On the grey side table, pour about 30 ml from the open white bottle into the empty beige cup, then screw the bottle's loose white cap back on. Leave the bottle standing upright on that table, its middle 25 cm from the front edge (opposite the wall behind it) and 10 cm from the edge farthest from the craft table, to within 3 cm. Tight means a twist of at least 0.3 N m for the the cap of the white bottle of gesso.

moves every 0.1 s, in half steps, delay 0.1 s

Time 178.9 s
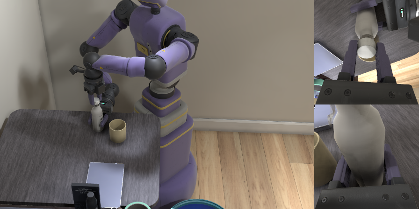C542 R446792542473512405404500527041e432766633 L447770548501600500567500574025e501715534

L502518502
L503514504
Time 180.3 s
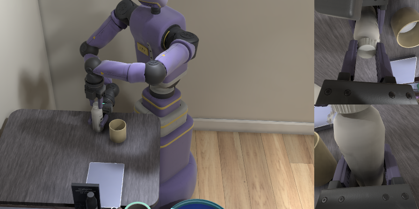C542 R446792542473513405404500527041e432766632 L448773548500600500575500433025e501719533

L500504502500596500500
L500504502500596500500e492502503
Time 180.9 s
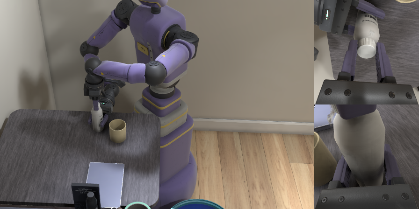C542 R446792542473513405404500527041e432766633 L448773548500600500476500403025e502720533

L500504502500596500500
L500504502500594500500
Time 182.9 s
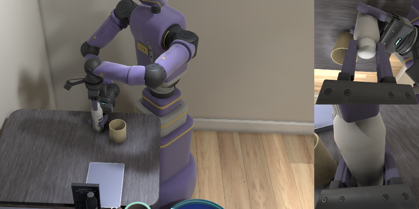C542 R446792542471511405404500529038e433766632 L447774548500600500506500600025e501723533

hold
hold
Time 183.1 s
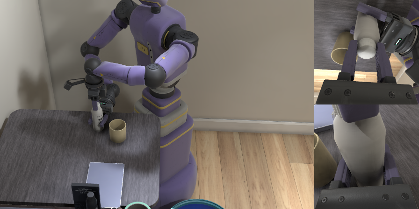C542 R446792542472512405404500529038e433766632 L447774548500600500506500600025e501723533

R502500502500496500517 L502502502500504500525
hold
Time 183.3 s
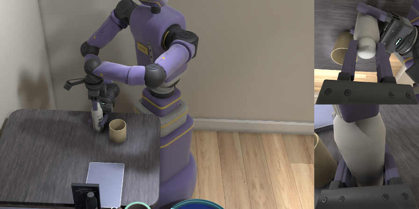C542 R446792542472512405404500529038e433766632 L447774548500600500506500600025e501723533

hold
hold
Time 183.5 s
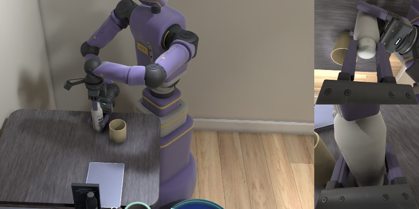C542 R446792542473512405404500528055e433766633 L447774548500600500507500600032e501723533

R502498502
L504498501498500500500
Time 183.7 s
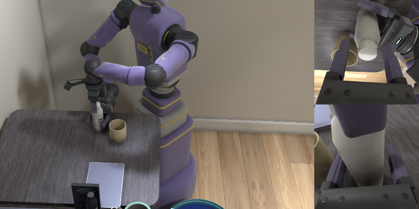C542 R446792542473512404404500527055e433766633 L447774548500600500507500600050e501723533

R503498504
R503496508 L502492502500494500500
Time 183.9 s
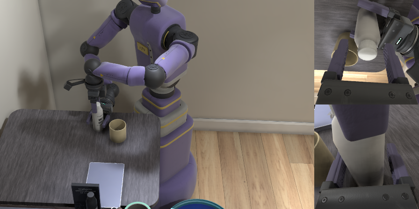C542 R446792542473512404404500527055e433766633 L447774548500600500507500600050e501723533

R504496511 L500484502500488500500
R504496513 L502474502500480500500
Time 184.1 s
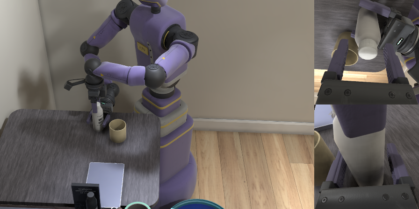C542 R446792543473512404404500527055e432766634 L447773548500600500504500600050e501722533

R505496515 L502466502500474500500
R506494521 L506466497497472505500
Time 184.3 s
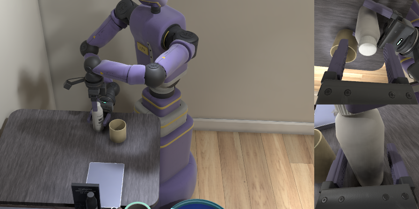C542 R447792545473512404404500527055e432766635 L447769548500600500492500600050e502720533

R509492527 L510472490496472511500
R509490529 L515480483493476518500
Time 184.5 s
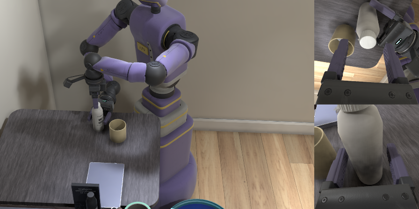C542 R447791548473512404404500527055e432766637 L448766547496600498481501598050e504719532

R510488531 L518486476490478522500
R510484533e487494517 L522488474488480525500
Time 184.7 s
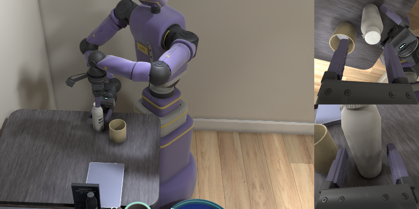C542 R448790550473512404404500527055e431766640 L449765545490599495475503597050e509718530

R510480533 L522490474488480525500
R510478533 L522490474488480525500
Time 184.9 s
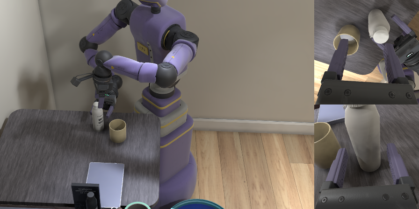C542 R449788554473512404404500527055e429765642 L452764542481598489467504594050e515718528

R510476535 L522490474488480525500
R510474535 L522490474488480525500
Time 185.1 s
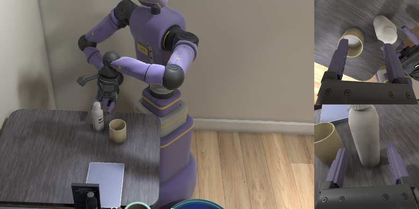C542 R451785559473512404404500527055e429764645 L455762538471594481457505590050e521719526

R510474531 L522490474488480525500
R509478525 L522490474488482525500e542502496
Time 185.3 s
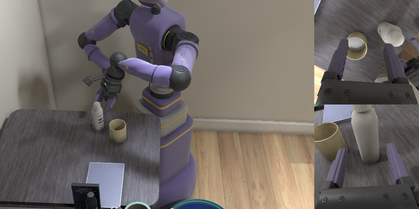C542 R451783561473512404404500527055e428763648 L456761535465591476452504588050e526719526

R506484519 L518490476490484522500
R505486517 L515492483493488516500
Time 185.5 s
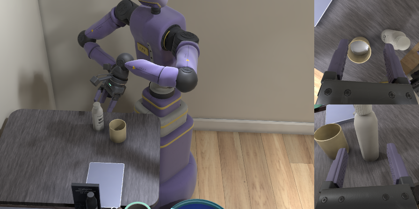C542 R452781564473512404404500527055e428763650 L458760532458586470446503584050e531719525

R504488513 L510494490494492509500
R501494508 L505496495497494505500
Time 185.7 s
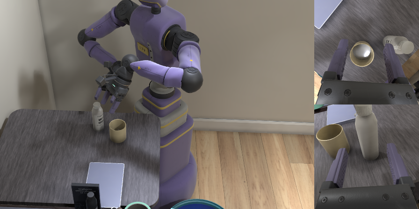C542 R453779565473512404404500527055e428762651 L460760530455583466442502582050e533720525

R501498504
hold
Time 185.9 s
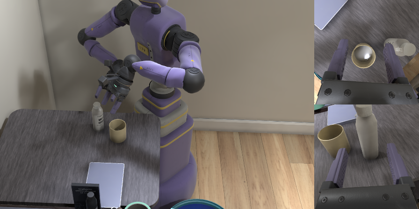C542 R453779566473512404404500527055e428762651 L460759530455582465441502580050e533720525

hold
hold
